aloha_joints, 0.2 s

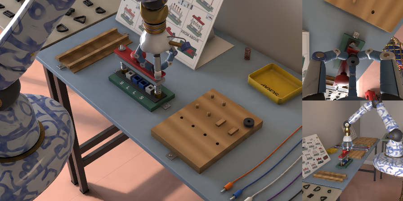R joints 38 35 41 108 -29 48 -154, 501 -49 115, 0 1 -100, -99 15 0, 26, tips 0 -20 132, 19 10 133, -19 11 133. Torso joints 534. Base. Camera -204 -871 988, 47 57 -67, 74 -67 -5
[0.667, 0.604, 0.710, 1.878, -0.505, 0.845, -2.695, 0.18, 0.000, -0.020, 0.132, 0.019, 0.010, 0.133, -0.019, 0.011, 0.133, 0.534, 0.000, 0.000, 0.000]

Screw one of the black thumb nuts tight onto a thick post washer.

[0.658, 0.600, 0.698, 1.878, -0.496, 0.841, -2.658, 0.07, 0.000, -0.014, 0.127, 0.008, 0.004, 0.125, -0.008, 0.005, 0.125, 0.534, 0.000, 0.000, 0.000]
